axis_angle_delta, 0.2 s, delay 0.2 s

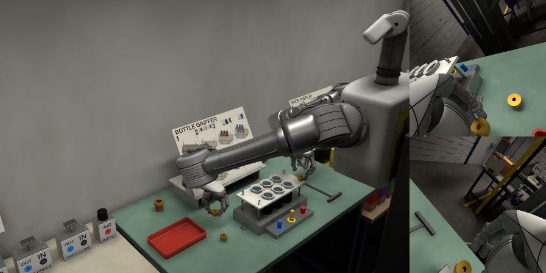R 397 -132 185, 0 0 -100, -96 -28 0, 40, tips 14 23 134, 26 79 135, 6 79 136, -11 43 71. L 527 242 80, 0 0 -100, 75 66 0, 22, tips 15 -30 134, 26 -68 135, 7 -69 135, -11 -44 65. Base. Camera -432 1122 1016, 69 -59 -42, -66 -75 -1

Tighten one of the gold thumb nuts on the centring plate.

right position: 0.0 0.0 0.0; gripper: 4.0; thumb: 0.0 0.0 0.0; index: 0.0 0.0 0.0; middle: 0.0 0.0 0.0; ring: 0.0 0.0 -0.1
left position: -5.2 -4.8 6.1; rotation: -0.04 0.05 1.00 7.4; gripper: 0.7; thumb: 0.0 -1.6 -0.5; index: -0.1 0.9 -0.3; middle: 0.0 0.8 -0.3; ring: 0.0 -0.2 -0.4
base: 0.0 0.0 0.0
